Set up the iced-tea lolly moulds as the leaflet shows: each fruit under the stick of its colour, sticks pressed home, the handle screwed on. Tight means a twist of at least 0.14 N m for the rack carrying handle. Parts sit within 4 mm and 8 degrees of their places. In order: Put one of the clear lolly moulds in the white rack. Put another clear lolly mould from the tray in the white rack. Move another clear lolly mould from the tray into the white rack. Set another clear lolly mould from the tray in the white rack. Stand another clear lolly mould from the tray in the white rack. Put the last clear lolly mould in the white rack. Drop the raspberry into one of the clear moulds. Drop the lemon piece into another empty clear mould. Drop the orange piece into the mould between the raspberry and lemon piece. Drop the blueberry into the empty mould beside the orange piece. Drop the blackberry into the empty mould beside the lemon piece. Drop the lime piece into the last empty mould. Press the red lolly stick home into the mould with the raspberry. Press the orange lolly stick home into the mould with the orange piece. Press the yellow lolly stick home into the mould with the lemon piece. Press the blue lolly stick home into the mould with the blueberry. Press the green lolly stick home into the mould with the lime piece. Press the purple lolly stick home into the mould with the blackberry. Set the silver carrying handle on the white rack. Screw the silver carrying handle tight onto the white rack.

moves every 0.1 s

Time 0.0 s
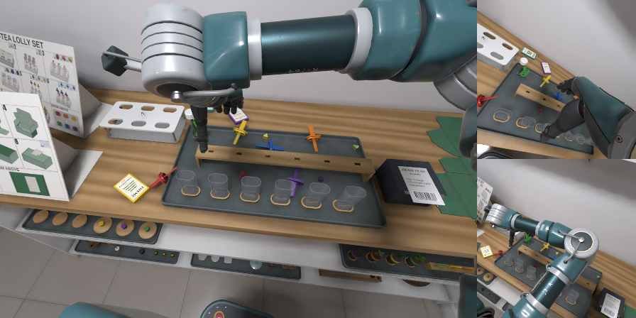C552 R485576330500600500526500597096t515488623i521606624m504606625r487607622l472604602e561521296 E515552

R499500499
hold
Ri501500500r500489501l500498501
Ri502500500m501500500r500458494l502476507
Ri502500500m502500500r502437467l506446496
Rr503450448l507439468
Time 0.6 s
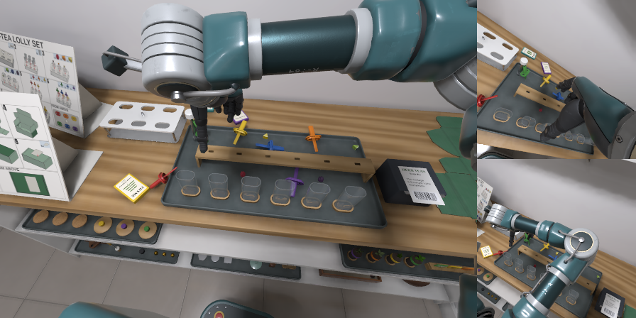C552 R485576330500600500526500597096t515488623i523605624m505606625r488562613l474576609e561521296 E515552

Rl505462455
Rl501489465
Rl500500486
Ri500498501r500501495l500501494
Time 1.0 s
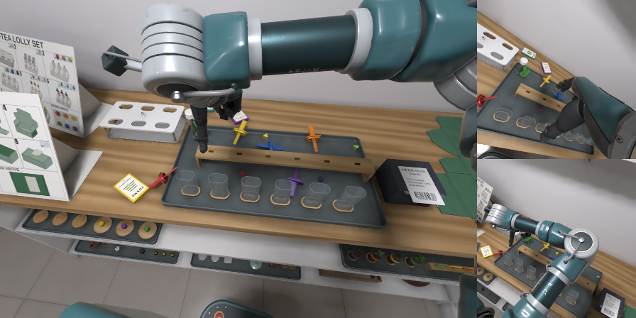C552 R485576330500600500526500597096t515488623i523606624m506606625r490540571l478538563e561521296 E515552

R495505499500499500500t500506501i500491501m500494500
R489513498500498500500t500511501i500486501m500488500r500500497
R481523497500497500500t500511501i501488500m500488500
R474530498500496500500t500512500i501490500m500488500
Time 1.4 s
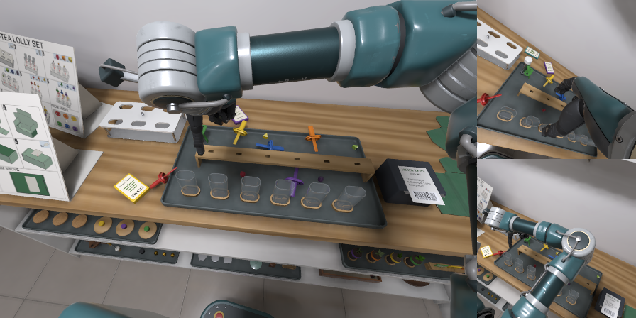C552 R481581329500600500524500597081t515498624i523592626m506596625r490540567l478539560e558524298 E515552

R470534498500496500500t500507500i500496500m500490500e474521513
R470536498501496500500t500505500i500496500m500495500e475534515
R470536497501495500500i499500500m501500500e477545514
R471535496500495500500t500510500i500496500m500497500r500500498l500500499e478547511
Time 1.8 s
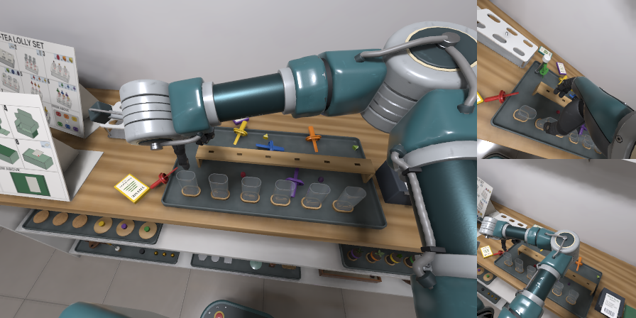C552 R469596329500600500517500598067t515505624i524587626m506587625r490540566l478539560e548537304 E515552

R476529496500496500500t500503500i500499500m500498500r500500499e481542507
R482521497501497500500t500506500i500497500m500496500e487531504
R490513498t500498500i500501500m501500500r500500501l501500500
R496505499
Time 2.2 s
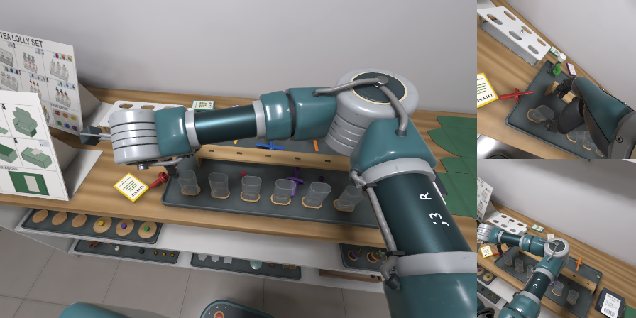C552 R462605328501600500513500599059t515510624i524585626m507585625r490540566l479539559e541549306 E515552

Ri500501500m500501500
hold
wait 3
R500500498
hold
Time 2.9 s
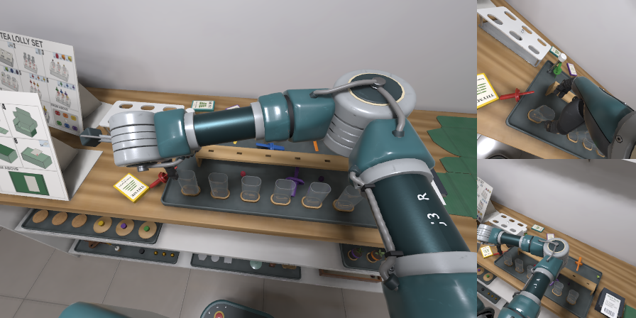C552 R461605328500600500513500599061t515509624i524585626m506585625r490540566l479539559e541549306 E515552

hold
hold
R500505498
R501512496500499500500e502516501
R502521495e505529500
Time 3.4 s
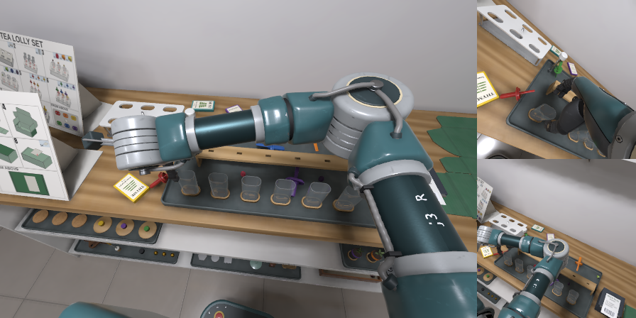C552 R462607327500600500512500599061t515509624i524585626m506585625r490540566l479539559e542552306 E515552

R502525496e504534499
R502522497e503529498
R501515499e502519498
R500509499e501512498
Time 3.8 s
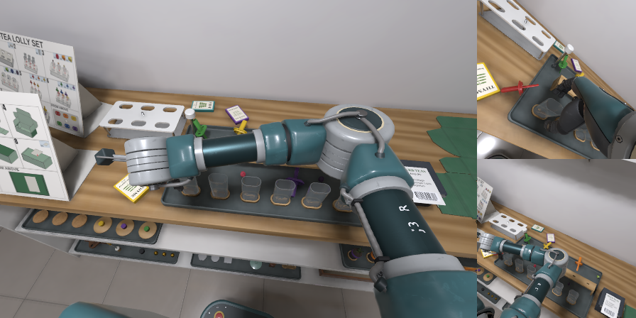C552 R462616327500600500512500599061t515509624i524585626m506585625r490540566l479539559e543563305 E515552

Re501505499
hold
hold
Rt500503500i500498500m500497500
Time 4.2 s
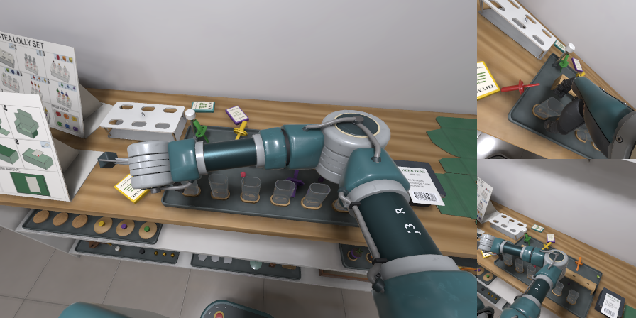C552 R462618327500600500512500599061t515509624i524585626m506585625r490540566l479539559e543565305 E515552

Rt500505500i500496500m500495500
Rt500505500i500496500m500495500
Rt500504500i500495500m500495500
Rt500504500i500495500m500495500
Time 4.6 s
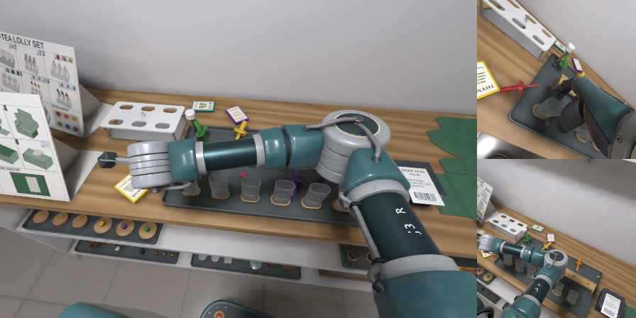C552 R462618327500600500512500599050t515514624i523580626m506579625r490540566l479539559e543565305 E515552

Rt500504500i500495500m500495500
Rt500504500i500495500m500495500
Rt500504500i500495500m500495500
Rt500504500i500494500m500495500
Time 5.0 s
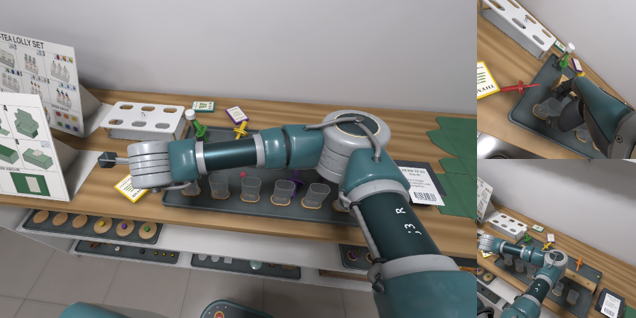C552 R462618327500600500512500599039t515519624i523573626m506572625r490540566l479539559e543565305 E515552

Rt500504500i500494500m500495500
Rt500504500i500494500m500495500
Rt500504500i500494500m500495500
Rt500505500i500494500m500495500
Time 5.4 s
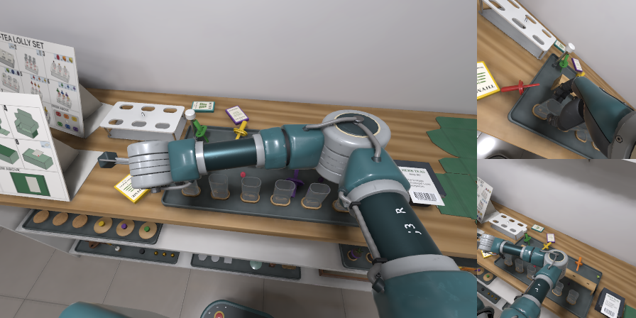C552 R462618327500600500512500599027t515524625i524565626m506566626r490540566l479539559e543565305 E515552

Rt500505500i500494500m500495500
Rt500501500i500498500m500499500
Rt500506499i500497499m500498499r500500499
Rt501513497i499495498m500496498r500500497l500500498
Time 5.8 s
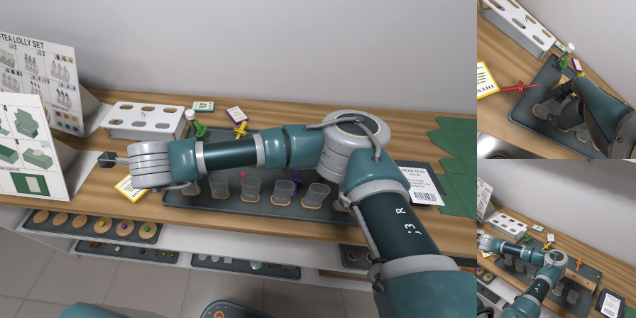C552 R462618327500600500512500599025t515525625i524564626m506565625r490540565l479539559e543565305 E515552

Rt501516496i499493497m500493497
Rr500500497l501500497
R500498499t501516496i499491498m499492497r500500497
R500489499r500500497l501501497
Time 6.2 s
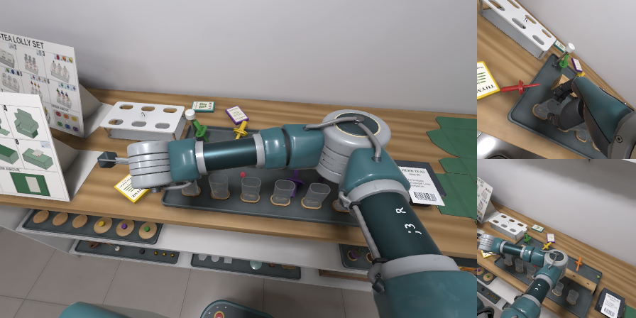C552 R462617327500600500512500599024t515525624i524564626m506564625r490540562l480539556e543565305 E515552

R500479500r500500497
R497472503
R492469507r500500497l500500498
R484470515e486474502
